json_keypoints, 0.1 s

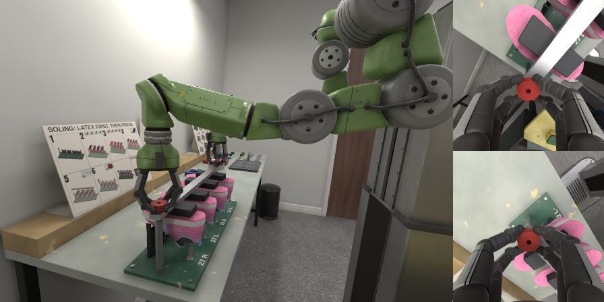R 492 -237 994, 0 0 -100, -78 62 1, 13, tips 19 -14 146, 18 15 146, -18 15 146, -18 -14 146. L 488 227 994, 0 0 -100, -83 -56 0, 13, tips 19 13 146, 18 -16 145, -18 -14 145, -18 15 146. Base. Camera 224 638 1219, 24 -95 -18, -97 -25 5
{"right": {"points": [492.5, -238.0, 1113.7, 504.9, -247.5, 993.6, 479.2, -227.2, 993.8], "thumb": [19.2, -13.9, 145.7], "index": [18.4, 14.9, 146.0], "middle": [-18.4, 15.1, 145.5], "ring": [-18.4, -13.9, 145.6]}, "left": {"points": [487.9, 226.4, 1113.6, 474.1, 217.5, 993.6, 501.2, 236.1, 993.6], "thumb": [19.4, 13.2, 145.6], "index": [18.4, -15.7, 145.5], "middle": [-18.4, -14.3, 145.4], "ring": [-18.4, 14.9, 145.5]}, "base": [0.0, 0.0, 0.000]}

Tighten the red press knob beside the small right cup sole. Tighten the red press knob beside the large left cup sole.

{"right": {"points": [492.0, -238.0, 1115.0, 495.7, -246.8, 994.9, 488.0, -227.8, 995.0], "thumb": [18.1, 7.0, 135.8], "index": [18.4, -16.0, 129.4], "middle": [-18.4, -13.7, 130.2], "ring": [-18.4, 15.6, 129.2]}, "left": {"points": [487.7, 226.3, 1114.9, 477.3, 225.5, 994.9, 497.7, 228.0, 994.9], "thumb": [18.5, -6.8, 136.1], "index": [18.4, 14.7, 129.8], "middle": [-18.4, 15.6, 129.8], "ring": [-18.4, -15.3, 129.8]}}
